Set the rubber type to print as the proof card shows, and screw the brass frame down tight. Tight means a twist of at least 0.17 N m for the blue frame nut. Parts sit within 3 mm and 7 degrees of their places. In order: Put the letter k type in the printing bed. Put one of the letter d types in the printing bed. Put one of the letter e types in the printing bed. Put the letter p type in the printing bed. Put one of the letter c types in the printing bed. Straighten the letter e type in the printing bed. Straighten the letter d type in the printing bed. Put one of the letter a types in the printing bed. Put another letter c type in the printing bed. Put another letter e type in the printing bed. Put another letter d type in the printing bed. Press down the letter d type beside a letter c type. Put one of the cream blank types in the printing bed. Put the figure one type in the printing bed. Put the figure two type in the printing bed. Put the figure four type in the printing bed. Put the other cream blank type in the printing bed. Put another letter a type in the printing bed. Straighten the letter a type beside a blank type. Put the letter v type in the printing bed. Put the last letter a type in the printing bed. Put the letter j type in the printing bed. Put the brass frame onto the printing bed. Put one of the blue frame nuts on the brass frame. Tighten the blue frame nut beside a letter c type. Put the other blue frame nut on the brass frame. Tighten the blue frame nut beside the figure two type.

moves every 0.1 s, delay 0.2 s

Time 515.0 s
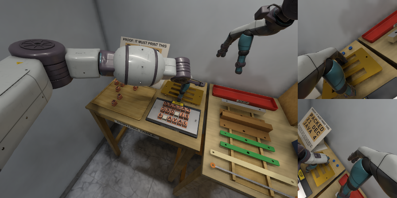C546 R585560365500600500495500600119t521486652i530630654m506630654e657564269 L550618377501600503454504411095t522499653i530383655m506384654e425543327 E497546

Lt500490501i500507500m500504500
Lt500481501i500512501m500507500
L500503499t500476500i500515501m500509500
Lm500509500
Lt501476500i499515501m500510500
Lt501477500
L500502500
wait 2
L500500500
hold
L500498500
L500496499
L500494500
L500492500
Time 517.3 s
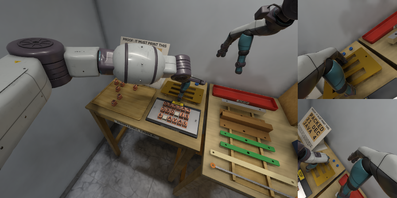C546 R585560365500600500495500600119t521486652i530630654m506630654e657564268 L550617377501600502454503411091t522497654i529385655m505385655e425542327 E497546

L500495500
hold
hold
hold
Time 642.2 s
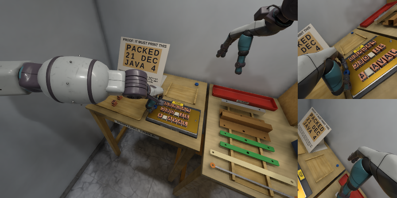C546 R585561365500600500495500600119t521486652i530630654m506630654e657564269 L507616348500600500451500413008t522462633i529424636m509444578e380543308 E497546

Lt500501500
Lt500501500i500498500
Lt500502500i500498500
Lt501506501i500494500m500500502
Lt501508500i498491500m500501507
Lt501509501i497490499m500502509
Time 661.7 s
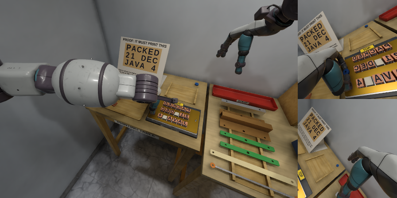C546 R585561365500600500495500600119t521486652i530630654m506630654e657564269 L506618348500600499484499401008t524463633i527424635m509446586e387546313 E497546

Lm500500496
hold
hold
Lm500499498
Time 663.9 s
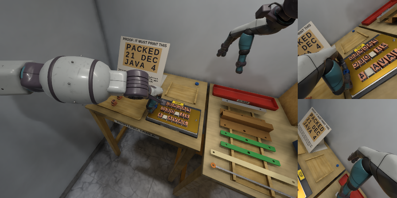C546 R585560365500600500495500600119t521486652i530630654m506630654e657564269 L507617348499600500454499411005t526461633i527426635m509445578e381543309 E497546

L501500500500506500500
hold
L500500500500503500500
L500500500500503500500
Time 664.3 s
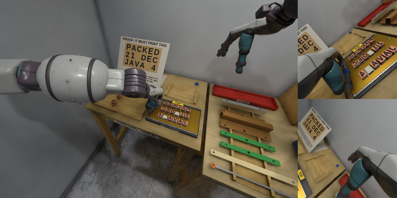C546 R585560365500600500495500600119t521486652i530630654m506630654e657564269 L507617348499600500447499415005t527461633i527426635m509445578e380542308 E497546

L501500500500503500500
L501500500500503500500
L500500500500503500500
L500500500499503500500
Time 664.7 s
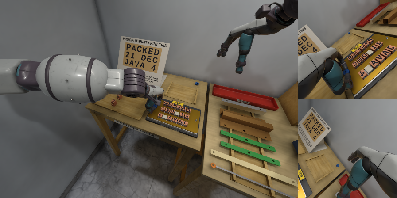C546 R585560365500600500495500600119t521486652i530630654m506630654e657564269 L507617348499600500444499417005t527461633i528426635m509445578e379542308 E497546

L500500500499503500500
L500500500500503500500
L499500501
L499500501500503500500t499488495i501512494
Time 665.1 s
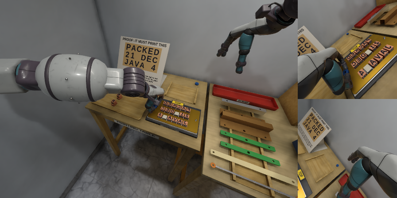C546 R585560365500600500495500600119t521486652i530630654m506630654e656564269 L507617348499600499441499419005t526461633i528427635m509445578e379541308 E497546

L499500501500505500500
L499500501500506500500t499489495i502511494
L498500502499506500500
L499500502499507499500e497494498
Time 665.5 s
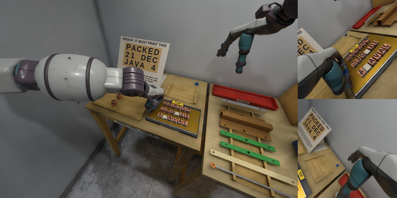C546 R585560365500600500495500600119t521486652i530630654m506630654e656564269 L507617348499600500436499423005t526461633i527427635m509445578e378541307 E497546

L499500502500507499500
L498500502500506500500
L498500502500504500500
hold
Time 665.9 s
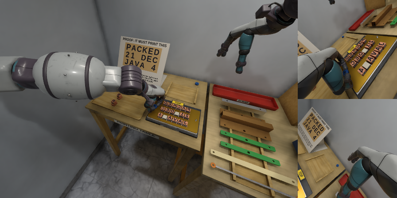C546 R585560365500600500495500600119t521486652i530630654m506630654e656564269 L507617348499600500430499429005t527461633i527427635m509445578e378539307 E497546

hold
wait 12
Lt498484492i503516491m500500501
Lt498481490i503518489
L498500503499502500500t499479490i502520489m500499500
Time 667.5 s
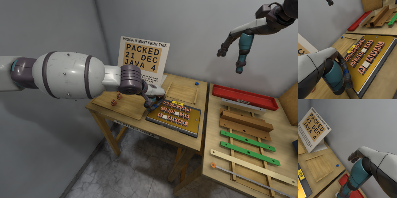C546 R585560365500600500495500600119t521486652i530630654m506630654e656564269 L507617348499600500428499431005t527461633i527427635m509445578e377539307 E497546

L498500503499505500500t499479490
L496499505500506500500
L495499506500507500500
L495500506499507500500
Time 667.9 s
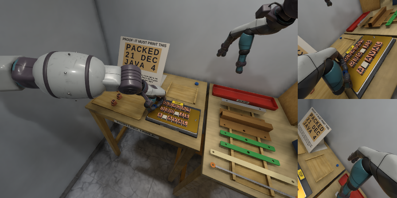C546 R585560365500600500495500600119t521486652i530630654m506630654e656564269 L508617347499600499425499433003t525460632i527429634m509444579e377539307 E497546

L495500506499508500500
L495500507500506500500
hold
L495500506499500499500
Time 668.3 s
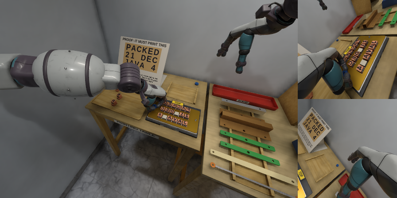C546 R585560365500600500495500600119t521486652i530630654m506630654e656564269 L508617347499600500418499442002t527459632i527430634m509444579e377537307 E497546

hold
hold
L499501501500500500500
hold
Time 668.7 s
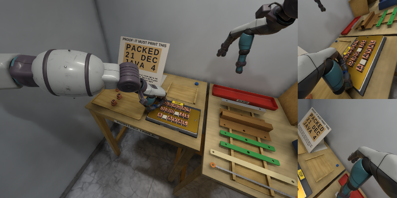C546 R585560365500600500495500600119t521486652i530630654m506630654e656564269 L508617347499600500417499444002t527459632i527430634m509444579e377537307 E497546

hold
Lt500481491i503517490
Lt500483492i503516491
L495500507t500492497i501507497
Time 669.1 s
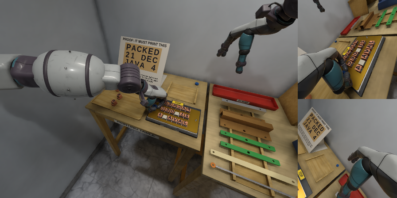C546 R585560365500600500495500600119t521486652i530630654m506630654e656564269 L509617346499600500417499445000t527457631i528432633m509444579e377538307 E497546

L493499510499499499500t500501500i499499500
L492500511499496499500i499499500
L493501509499491499500t499500499i500500499
L494501507499487499500t498500499i500501499
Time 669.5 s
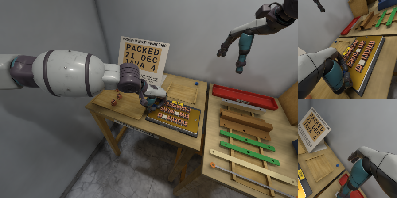C546 R585559365500600500495500600119t521486652i530630654m506630654e656564269 L508617347500600500417500444000t528458632i528431634m509444579e377538307 E497546

L493501507500485500500t498500499i500500499
L493501506500483500500t497505501i499495499m500501502e501504500
L493501505500482500500t495509501i497488499m500501507
L494501503499482500500t494511500i497487500m500500507
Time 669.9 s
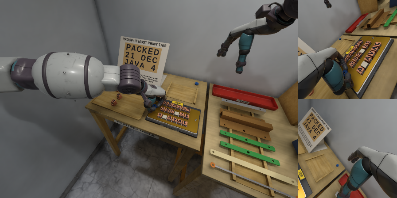C546 R585560365500600500495500600119t521486652i530630654m506630654e656564269 L508616347500600499426500433004t529461632i528428634m509444579e377540307 E497546

L497501500500482500500i497489500m500500507
L500500500500482500500t499501500i499498501m500500507
L501500499500483500500t501496500i500502501m500501506e511504507
L500500499500484501500i500503501
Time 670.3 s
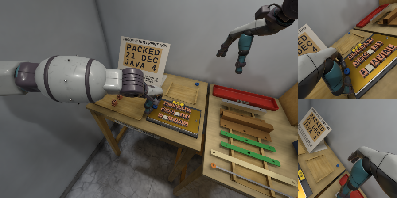C546 R585560365500600500495500600119t521486652i530630654m506630654e657564269 L506617348501600499446500416023t523472633i525413634m509445586e379543307 E497546

L500500499500484501500i500502501
L499500500500485501500m500500501
L500501499500487501500
L500501499500492501500
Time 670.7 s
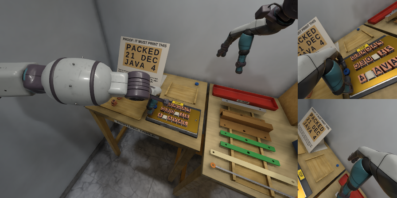C546 R585560365500600500495500600119t521486652i530630654m506630654e656564269 L506617348501600499468499405018t524469633i525416635m509446592e382545310 E497546

hold
hold
L501501500500502500500e501496501
L502501500500504500500
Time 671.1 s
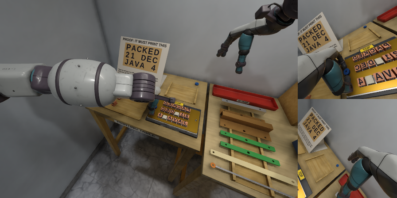C546 R585560365500600500495500600119t521486652i530630654m506630654e656564269 L506617348501600499481499402017t524468633i525416635m509446593e385547311 E497546

L501500500500505500500
L501500500500505500500i500499500
L500500500500504500500
hold
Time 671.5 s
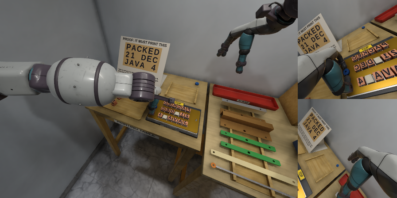C546 R585559365500600500495500600119t521486652i530630654m506630654e656564269 L506616348501600499476499403017t524468633i525416635m509446593e385545311 E497546

hold
hold
Lt500497500i500503500
Lt500496500i500505500
Lt500496500
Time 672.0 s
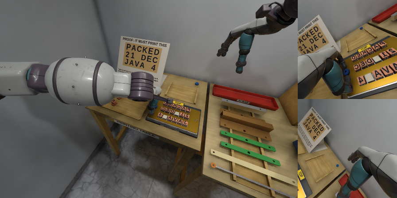C546 R585559365500600500495500600119t521486652i530630654m506630654e656564269 L506616348501600499473499404017t524468633i525416635m509446593e384545311 E497546

Lt500497500i501505500
Li501505500
Lt500503500i501505500
Lt500499499i500502499
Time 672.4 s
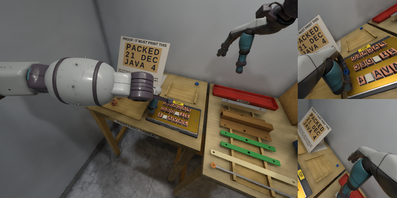C546 R585559365500600500495500600119t521486652i530630654m506630654e656564269 L506616348501600499473499404010t524464633i526422635m509446593e384545311 E497546

Lt501492497i501508496m500500497
L500500500t502485494i503514492m500501496
Lt502484494i503515492m500500496
Lt502483493i503516492m500500496
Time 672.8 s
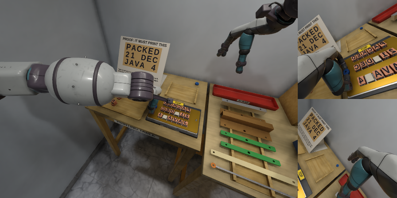C546 R585559365500600500495500600119t521486652i530630654m506630654e656564269 L506616348501600499473499404008t524463632i527424635m509446591e384545311 E497546

Lm500500496
Lm500500496
Li502516492m500500496
hold
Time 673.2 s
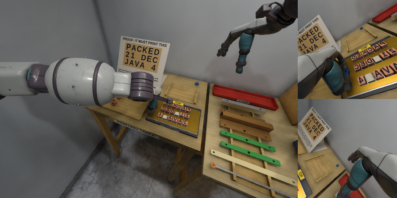C546 R585559365500600500495500600119t521486652i530630654m506630654e656564269 L506616348501600499473499404007t524462632i528425635m509446586e384545311 E497546

Lm500500496
hold
hold
L500500500500505500500m500499498
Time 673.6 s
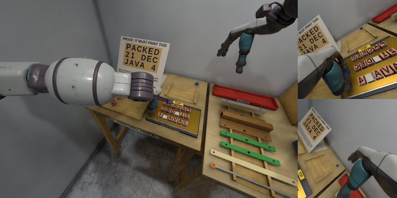C546 R585559365500600500495500600119t521486652i530630654m506630654e656564269 L506616348501600499473499404007t524462632i527425635m509446581e384545311 E497546

L500500500500509500500
L500499500500507500500
hold
L500500500
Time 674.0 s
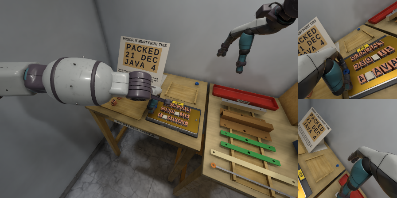C546 R585559365500600500495500600119t521486652i530630654m506630654e656564269 L506616348500600499465500406007t525462632i527425635m509445579e383545310 E497546

hold
L500500500500501500500
L500500500500505500500
L500500500500509500500
L500500500500507500500
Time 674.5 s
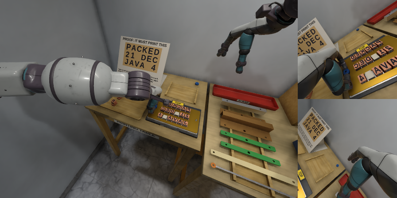C546 R585559365500600500495500600119t521486652i530630654m506630654e656564269 L506616348500600500464500407007t525462632i527425635m509445579e382545310 E497546

hold
hold
L500500500500506500500e496494498
L500500500500510500500
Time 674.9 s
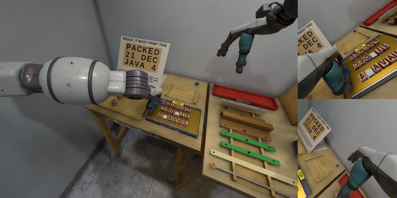C546 R585559365500600500495500600119t521486652i530630654m506630654e656564269 L506616348500600500457500410007t526462632i527425635m509445579e381544309 E497546

L500499500500508500500
hold
L500500500
Lt497484493
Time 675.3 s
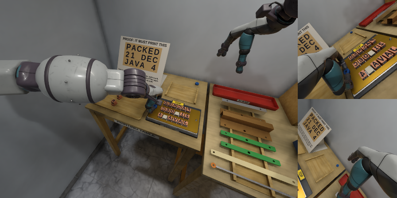C546 R585559365500600500495500600119t521486652i530630654m506630654e656564269 L506616348500600500449500414008t528462632i527425635m509445579e379542308 E497546

hold
L500500500499506500500
L500500500499510500500
L500500500500508499500
hold
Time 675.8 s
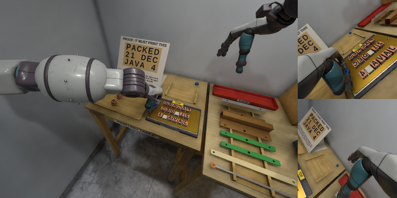C546 R585559365500600500495500600119t521486652i530630654m506630654e656564269 L506616348500600499445499417008t527462632i527425635m509445579e379542307 E497546

hold
Lt498488495i503513494
L499500500500501501500t499496498i501505498
L500499500t500501500i500501500
L501497500i499500500
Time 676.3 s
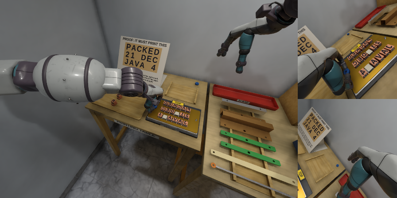C546 R585559365500600500495500600119t521486652i530630654m506630654e656564269 L506616348501600500441500419008t527463633i527424635m509445579e378542307 E497546

L500494499t499501500i500500499
L500491499i500499499
L500488500500500500500t500503500i500498499
L501488501t499506501i499492500m500501504e501490501
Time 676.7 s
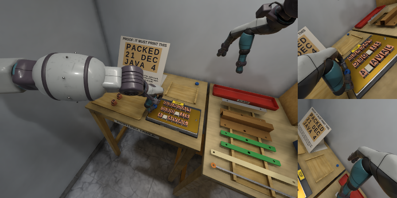C546 R585559365500600500495500600119t521486652i530630654m506630654e656564269 L506615348500600500441500419010t527464633i526423636m509445579e378541307 E497546

L503488502t499509502i499490500m500502508
L505489503t498506500i499492500m500502509
Lt498502499m500500508
L501498501m500499506
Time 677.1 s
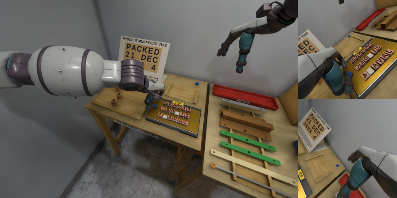C546 R585559365500600500495500600119t521486652i530630654m506630654e656564269 L507609348500600500441500419022t526472634i525414635m509447585e378537307 E497546

hold
Lm500499502
L501500500
L504498502
L507495505500501500500
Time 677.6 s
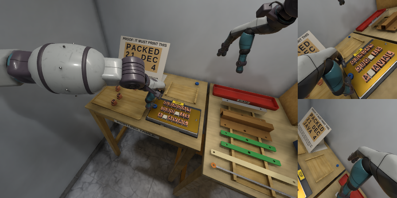C546 R585559365500600500495500600119t521486652i530630654m506630654e656564269 L508608349500600500441499419024t524473633i525412635m509446592e379537308 E497546

L512495509500502500500
L517496513500502500500
L524498518501502500500e523497514
L529500522501503500500
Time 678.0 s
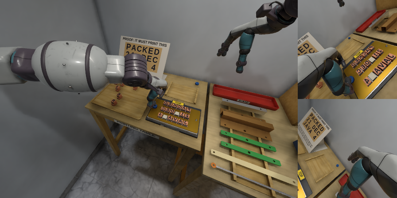C546 R585559365500600500495500600119t521486652i530630654m506630654e656564269 L511607351500600500440499420024t524473633i525412635m509445592e382536309 E497546

L534500525500503500500
L536500527500503499500e536500518
L537500528501503499500
L536501528501504500500
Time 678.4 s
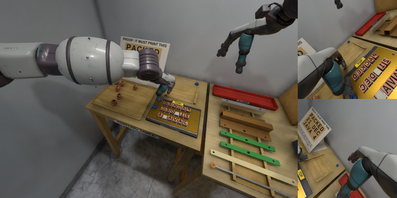C546 R585560365500600500495500600119t521486652i530630654m506630654e656564269 L522607360499600500437499423024t524473633i525412635m509445592e393536316 E497546

L536501527501504500500e537502514
L535501527501503499500
L535501527501503499500
L535501528501503499500e539504509
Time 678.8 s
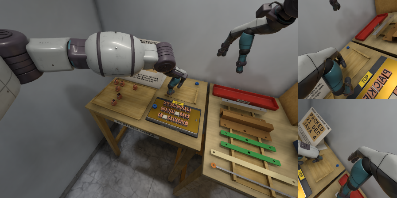C546 R585559365500600500495500600119t521486652i530630654m506630654e656564269 L538607371499600499432499426024t524473633i525412635m509445592e410536323 E497546

L536503528501504499500
L537504528501504499500
L536507526501503500500
L534506525501503500500e541507504
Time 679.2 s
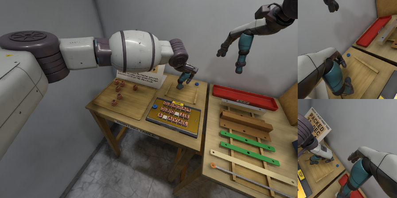C546 R585560365500600500495500600119t521486652i530630654m506630654e657564269 L553608383500600500429499430024t524473633i525411635m509445592e427539327 E497546

L531505522
L528504520
L524505517
L521508514
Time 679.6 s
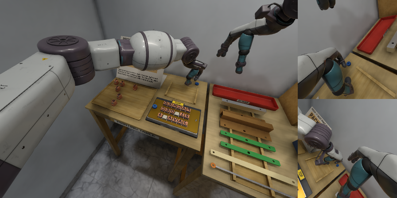C546 R585560365500600500495500600119t521486652i530630654m506630654e656564269 L568610393499600499426499433024t524473633i525411635m509445593e445542329 E497546

L516509512e521519497
L512509510
L507509506
L505506503
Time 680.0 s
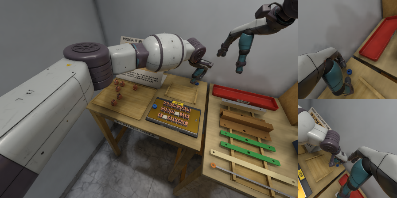C546 R585560365500600500495500600119t521486652i530630654m506630654e656564269 L577613400499600499426499433024t524473633i525411635m509445593e457547328 E497546

L501505502
L500504501
L500503500
hold
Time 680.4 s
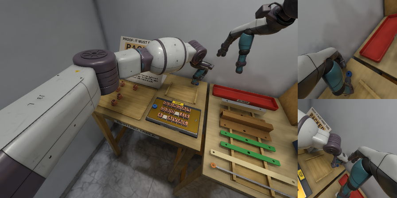C546 R585560365500600500495500600119t521486652i530630654m506630654e656564269 L579616402500600500426500433024t524473633i525411635m509445593e461550328 E497546

hold
hold
L500501500
L500503500
L500505500
